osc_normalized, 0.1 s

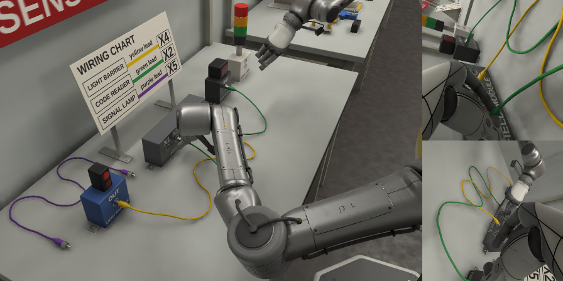R 593 -279 164, 50 -4 -87, 9 100 0, 12, tips 16 30 122, 18 71 124, 7 47 80, -11 44 71. L 731 50 47, 53 -4 -85, 7 100 -1, 1, tips 18 -39 122, 19 -64 123, 7 -49 67, -11 -47 60. Camera 336 808 731, 30 -72 -62, -93 -38 0

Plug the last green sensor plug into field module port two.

[0.000, 0.000, 0.000, 0.000, 0.000, 0.000, 0.75, 0.000, 0.000, 0.000, 0.000, 0.000, 0.000, 0.000, 0.000, 0.000, 0.000, 0.000, 0.000, 0.004, 0.002, 0.002, 0.000, 0.000, 0.000, 1.00, 0.000, 0.000, 0.000, 0.000, 0.000, 0.000, 0.000, 0.000, 0.000, 0.000, 0.000, 0.000]
